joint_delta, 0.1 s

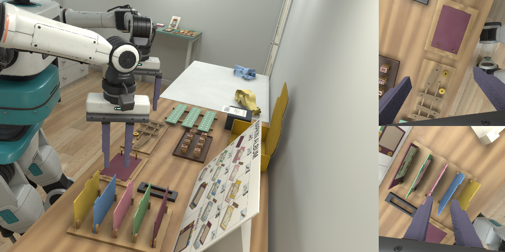R joints -17 120 15 113 -64 75 -67, 382 -385 198, 0 0 -100, -100 -9 0, 34. L joints 97 1 -85 83 97 -96 -2, 415 -68 198, 0 0 -100, -100 -9 0, 116. Torso joints 355. Base. Camera 426 -960 620, 18 86 -47, 98 -12 14

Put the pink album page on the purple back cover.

R478512480477498465615501 L487478502491486502361500 B500500500
